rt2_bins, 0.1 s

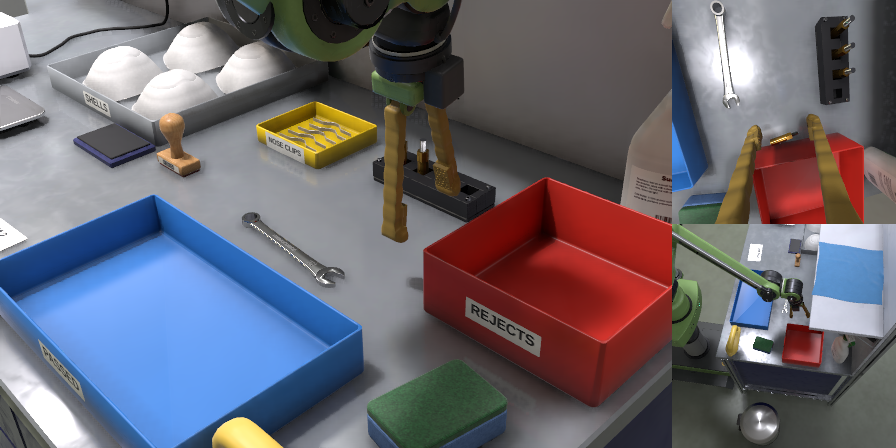R 732 7 74, 16 8 -98, 98 8 17, 69. Camera 225 -467 482, 55 65 -52, 74 -67 -6

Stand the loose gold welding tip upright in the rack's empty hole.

0 128 124 123 125 135 129 50
